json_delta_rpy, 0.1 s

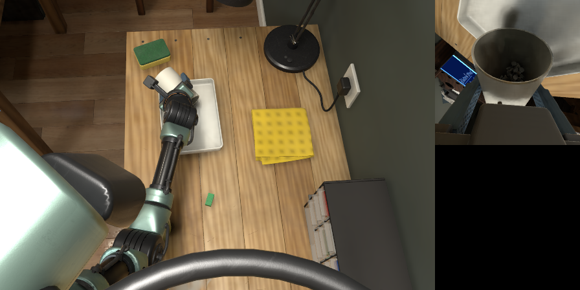R 584 312 67, 46 57 -67, -88 19 -44, 66. Camera 193 -147 1027, 32 25 -91, 65 -76 3

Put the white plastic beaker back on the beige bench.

{"arm": {"position": {"x": 0.0, "y": -0.1, "z": -0.1}, "rotation": {"roll": 0.4, "pitch": -0.2, "yaw": 0.0}, "grip": 0.70}}
